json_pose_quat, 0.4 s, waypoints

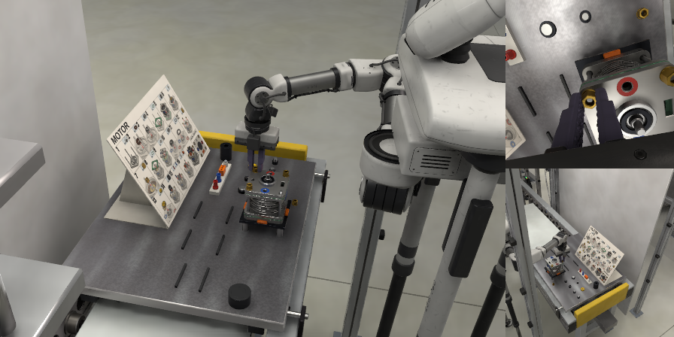R 549 -252 155, 0 0 -100, -99 16 0, 15. Base. Camera 451 971 965, 7 -83 -56, -99 -11 3
{"arm": {"position": [0.549, -0.252, 0.155], "rotation": [0.001, 0.647, -0.762, -0.001], "gripper": 0.015}, "base": [0.000, 0.000, 0.000]}

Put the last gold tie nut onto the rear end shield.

{"arm": {"position": [0.549, -0.253, 0.155], "rotation": [0.002, 0.646, -0.763, 0.000], "gripper": 0.026}}
